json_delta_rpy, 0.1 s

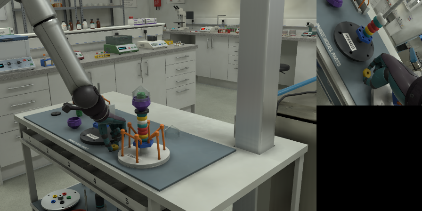R 445 -351 23, 7 -14 -99, 89 45 0, 15, tips 16 26 124, 15 68 126, 6 44 73, -10 40 65, -21 39 59. Base. Camera -159 -1251 486, 64 71 -29, 73 -68 -3

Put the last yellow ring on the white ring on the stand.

{"arm": {"grip": 0.00, "middle": {"middle_x": 0.0, "middle_y": 0.1, "middle_z": -1.3}, "ring": {"ring_x": 0.0, "ring_y": 0.0, "ring_z": -1.2}, "little": {"little_x": 0.9, "little_y": 0.0, "little_z": -1.6}}}
